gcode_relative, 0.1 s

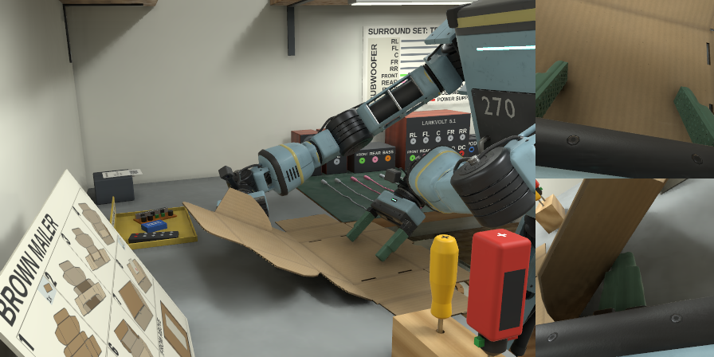R 624 -157 877, 22 95 -20, 94 -26 -20, 0. L 371 -91 839, 75 6 -66, 8 -100 0, 110. Base. Camera 819 807 1230, -25 -94 -24, -96 26 -3

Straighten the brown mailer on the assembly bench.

T1 G91 G1 X-5.5 Y-0.4 Z6.3 A0.6 B-0.5 C0.8 S0.2
